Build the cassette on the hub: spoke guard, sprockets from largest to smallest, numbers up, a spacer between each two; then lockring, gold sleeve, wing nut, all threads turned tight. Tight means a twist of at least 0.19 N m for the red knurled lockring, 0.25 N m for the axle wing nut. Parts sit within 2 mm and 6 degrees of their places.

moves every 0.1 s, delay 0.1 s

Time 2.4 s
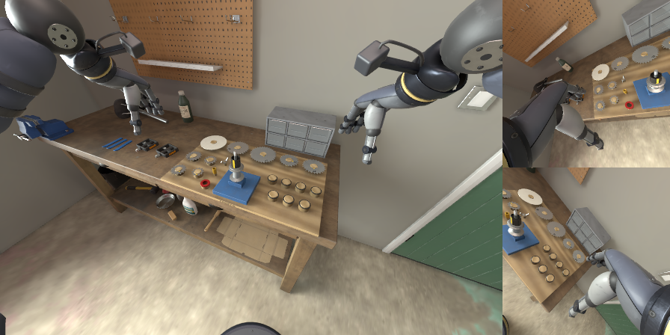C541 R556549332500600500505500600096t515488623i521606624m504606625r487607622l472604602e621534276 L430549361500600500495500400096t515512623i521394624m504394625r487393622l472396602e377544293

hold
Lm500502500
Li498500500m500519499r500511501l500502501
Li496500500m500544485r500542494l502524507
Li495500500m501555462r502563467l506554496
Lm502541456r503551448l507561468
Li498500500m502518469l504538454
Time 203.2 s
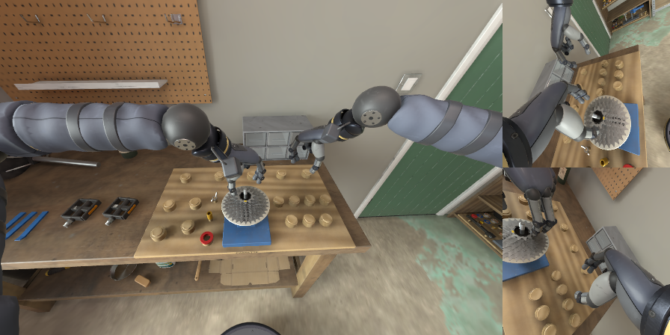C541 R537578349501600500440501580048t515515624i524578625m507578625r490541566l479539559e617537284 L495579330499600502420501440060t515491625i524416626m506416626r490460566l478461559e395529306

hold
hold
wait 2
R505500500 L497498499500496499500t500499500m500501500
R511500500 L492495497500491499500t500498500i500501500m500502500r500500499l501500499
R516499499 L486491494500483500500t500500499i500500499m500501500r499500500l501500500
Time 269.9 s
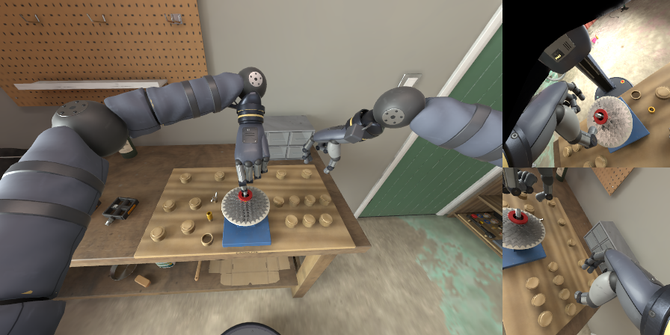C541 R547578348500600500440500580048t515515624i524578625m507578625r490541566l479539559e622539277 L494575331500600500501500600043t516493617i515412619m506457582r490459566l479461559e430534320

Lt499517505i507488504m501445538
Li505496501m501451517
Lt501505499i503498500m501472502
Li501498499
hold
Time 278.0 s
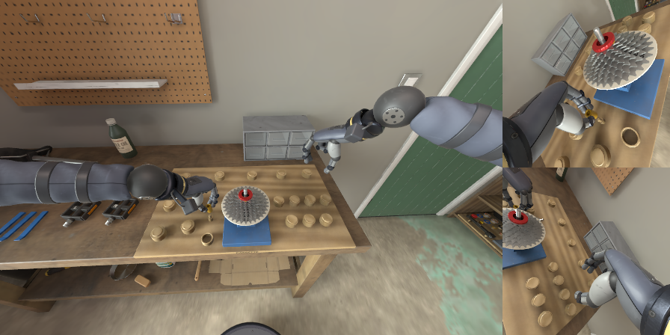C541 R547578348501600500440500580048t515515624i524578625m507578625r490541566l479539559e622538277 L465608336503600503439504421010t515469624i523443625m506443625r491459560l479459554e376538290

L530449496e520465510
L532446495e523464509
L532449494500501500500e524466507
L532459494
L531471495t500495499i500501500m500503498
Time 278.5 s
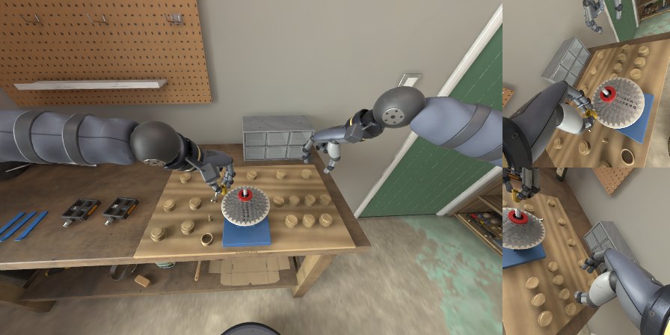C541 R547578348501600500440500580048t515515624i524578625m507578625r490541566l479539559e622539277 L481582333503600503438504421010t515469624i523443625m506443625r491459560l479459554e386521294

L527486496
L521498497
L513505498
L507507499
hold
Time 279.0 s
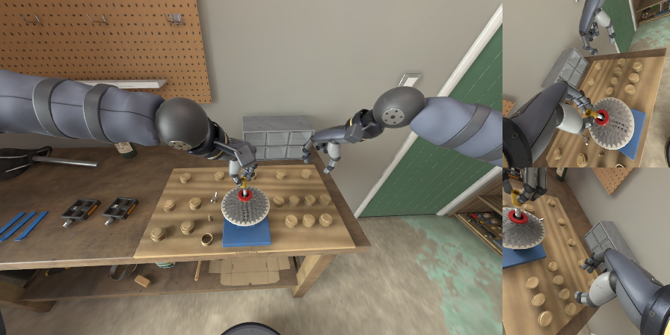C541 R547578348500600500440500580048t515515624i524578625m507578625r490541566l479539559e622539277 L494575331502600503438504422010t515468624i524443625m506443625r491459560l479459554e398514299

hold
hold
hold
hold
L499502501
L499503501
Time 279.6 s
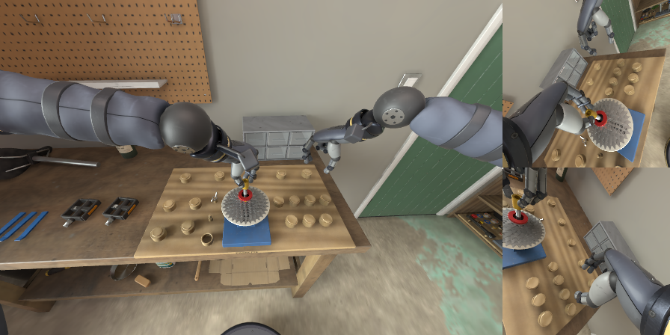C541 R547578348500600500440500580048t515515624i524578625m507578625r490541566l479539559e622539277 L494576331503600503438504422010t515468624i524443625m506443625r491459560l479459554e398514300

L499503501
L500503500
L500505500
L500506499
hold
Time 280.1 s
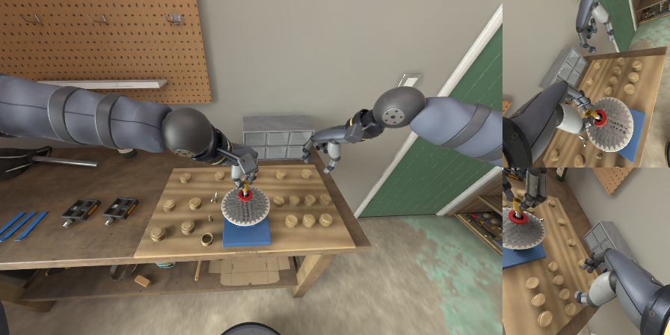C541 R547578348500600500440500580048t515515624i524578625m507578625r490541566l479539559e622539277 L494579331503600503438504421010t515468624i524443625m506443625r491459560l479459554e398515301

L500501500
hold
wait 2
L500502500
L500505500
L500509499e502500502
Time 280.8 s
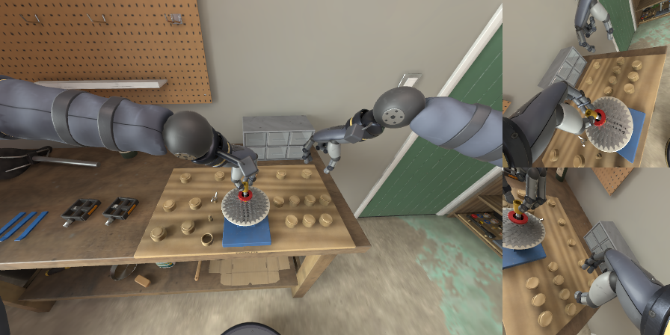C541 R547578348500600500440500580048t515515624i524578625m507578625r490541566l479539559e622539277 L494580331503600503438504422010t515468624i524443625m506443625r491459560l479459554e398516301

L500511499
L500512500
L500511500
L500509500
L500507500t501496499m500502499
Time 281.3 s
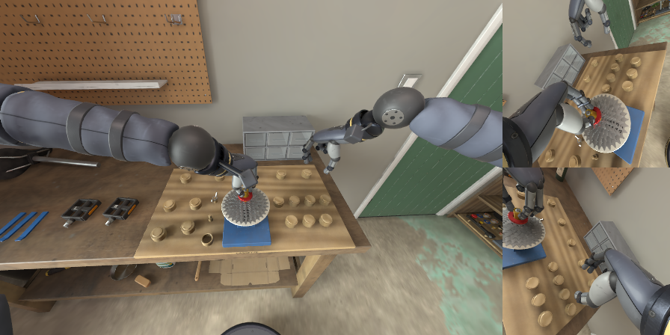C541 R547578348500600500440500580048t515515624i524578625m507578625r490541566l479539559e622539277 L494586331503600503438504422010t515468624i524443625m506443625r491459560l479459554e399518303

Lt500499500i500501500m500501500
Lt500501500i500499500m500499500
Lt500502500i500498500m500498500
Lt500504500i500496500m500497500
Lt500505500i500496500m500496500
